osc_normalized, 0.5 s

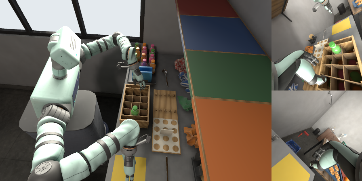R 441 -444 941, -2 -13 -99, -14 -98 13, 11, tips 13 27 105, 18 51 105, 3 52 105. L 507 25 958, 0 -1 -100, -60 80 -1, 42, tips 13 -12 104, 18 -67 105, 3 -67 105. Base. Camera 449 -569 1645, 5 63 -77, 100 -6 1

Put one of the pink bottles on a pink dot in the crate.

[0.000, 0.000, 0.000, 0.000, 0.000, 0.000, 0.74, 0.000, 0.000, 0.000, 0.000, 0.000, 0.000, 0.000, 0.000, 0.000, 0.186, 0.732, 0.003, 0.000, 0.000, 0.000, -0.06, 0.000, 0.000, 0.000, 0.000, 0.000, 0.000, 0.000, 0.000, 0.000, 0.000, 0.000, 0.000]
